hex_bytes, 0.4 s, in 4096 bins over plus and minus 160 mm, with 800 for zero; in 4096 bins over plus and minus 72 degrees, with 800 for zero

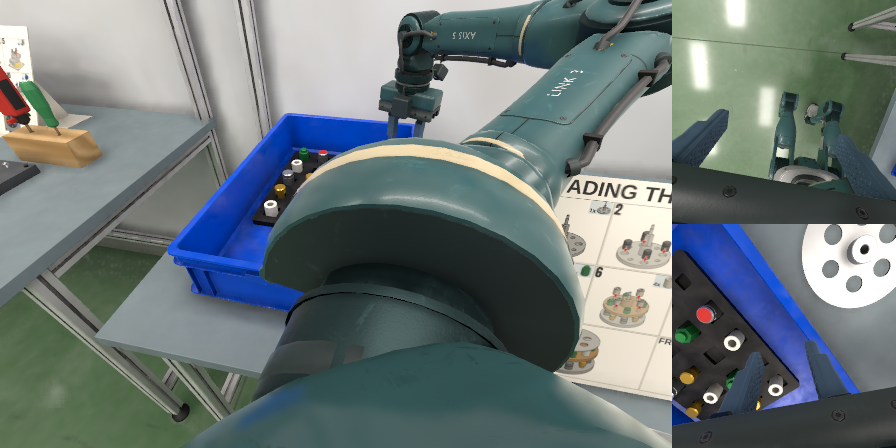R 146 303 593, 1 100 2, 81 0 -59, 44. L -376 69 -193, 0 100 0, 31 0 95, 110. Base. Head -72 42. Camera 475, 0 67 74, 100 0 0

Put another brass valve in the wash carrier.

8008008008008008009A180080080080080080000083C81A81F800800
